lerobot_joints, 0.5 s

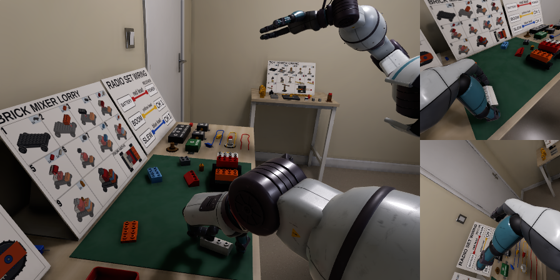R joints 112 120 -35 143 -115 75 -23, 482 -538 450, 97 7 -25, 1 -98 -22, 119, tips 21 -14 152, 30 130 154, 6 130 155. L joints 114 52 -80 107 88 -50 28, 745 80 24, -22 -33 -92, -85 53 1, 53, tips 21 -8 153, 21 -107 155, 9 -55 93. Torso joints 268. Base. Camera 825 539 414, -11 -93 -35, -99 11 4
{"right_j1.pos": 111.9, "right_j2.pos": 119.7, "right_j3.pos": -35.4, "right_j4.pos": 142.7, "right_j5.pos": -115.0, "right_j6.pos": 75.4, "right_j7.pos": -23.1, "right_grip.pos": 100, "right_thumb_x.pos": 21.3, "right_thumb_y.pos": -13.6, "right_thumb_z.pos": 151.9, "right_index_x.pos": 30.0, "right_index_y.pos": 129.6, "right_index_z.pos": 153.6, "right_middle_x.pos": 5.7, "right_middle_y.pos": 130.3, "right_middle_z.pos": 154.5, "left_j1.pos": 113.9, "left_j2.pos": 52.2, "left_j3.pos": -79.7, "left_j4.pos": 106.9, "left_j5.pos": 88.0, "left_j6.pos": -50.0, "left_j7.pos": 27.9, "left_grip.pos": 44, "left_thumb_x.pos": 21.1, "left_thumb_y.pos": -7.6, "left_thumb_z.pos": 153.4, "left_index_x.pos": 21.1, "left_index_y.pos": -106.8, "left_index_z.pos": 154.6, "left_middle_x.pos": 8.9, "left_middle_y.pos": -54.5, "left_middle_z.pos": 92.8, "t1.pos": 267.6, "forward.pos": 0.0, "left.pos": 0.0, "turn_left.pos": 0.0}

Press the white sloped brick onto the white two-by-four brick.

{"right_j1.pos": 111.9, "right_j2.pos": 119.6, "right_j3.pos": -35.4, "right_j4.pos": 142.7, "right_j5.pos": -115.0, "right_j6.pos": 75.5, "right_j7.pos": -23.1, "right_grip.pos": 100, "right_thumb_x.pos": 21.2, "right_thumb_y.pos": -13.5, "right_thumb_z.pos": 151.9, "right_index_x.pos": 30.0, "right_index_y.pos": 129.5, "right_index_z.pos": 153.6, "right_middle_x.pos": 5.7, "right_middle_y.pos": 130.2, "right_middle_z.pos": 154.5, "left_j1.pos": 113.4, "left_j2.pos": 52.0, "left_j3.pos": -80.0, "left_j4.pos": 106.9, "left_j5.pos": 86.9, "left_j6.pos": -49.7, "left_j7.pos": 28.6, "left_grip.pos": 26, "left_thumb_x.pos": 21.1, "left_thumb_y.pos": -15.3, "left_thumb_z.pos": 153.4, "left_index_x.pos": 21.3, "left_index_y.pos": -98.7, "left_index_z.pos": 154.6, "left_middle_x.pos": 8.9, "left_middle_y.pos": -54.7, "left_middle_z.pos": 92.2, "t1.pos": 267.5, "forward.pos": -0.1, "left.pos": -0.1, "turn_left.pos": 0.0}
